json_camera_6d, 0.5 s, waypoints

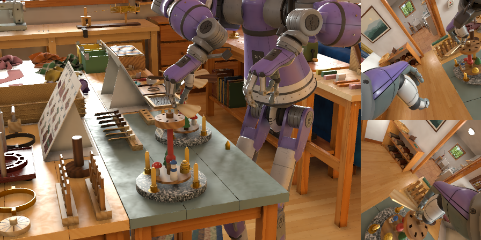R -9 -48 1450, -10 90 43, -84 16 -52, 0, tips 15 36 124, 16 56 125, 6 45 63, -10 43 55. L 210 -50 1297, 0 95 32, 88 -15 45, 44, tips 15 -17 124, 23 -76 125, 7 -76 125, -10 -40 66. Base. Camera 701, -2 -95 -32
{"right": {"position": [-0.009, -0.048, 1.450], "rotation": [0.536, 0.415, -0.735, -0.838, 0.155, -0.523], "gripper": 0.000, "thumb": [0.015, 0.036, 0.124], "index": [0.016, 0.056, 0.125], "middle": [0.006, 0.045, 0.063], "ring": [-0.010, 0.043, 0.055]}, "left": {"position": [0.210, -0.050, 1.297], "rotation": [-0.475, -0.285, 0.833, 0.880, -0.149, 0.451], "gripper": 0.044, "thumb": [0.015, -0.017, 0.124], "index": [0.023, -0.076, 0.125], "middle": [0.007, -0.076, 0.125], "ring": [-0.010, -0.040, 0.066]}, "base": [0.000, 0.000, 0.000]}

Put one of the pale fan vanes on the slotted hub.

{"right": {"position": [-0.008, -0.036, 1.454], "rotation": [0.532, 0.408, -0.742, -0.841, 0.152, -0.520], "gripper": 0.000, "thumb": [0.018, 0.060, 0.113], "index": [0.021, 0.031, 0.112], "middle": [0.006, 0.045, 0.063], "ring": [-0.010, 0.043, 0.055]}, "left": {"position": [0.210, -0.050, 1.297], "rotation": [-0.475, -0.285, 0.833, 0.880, -0.148, 0.451], "gripper": 0.044, "thumb": [0.015, -0.017, 0.124], "index": [0.023, -0.076, 0.125], "middle": [0.007, -0.076, 0.125], "ring": [-0.010, -0.040, 0.065]}, "base": [0.000, 0.000, 0.000]}
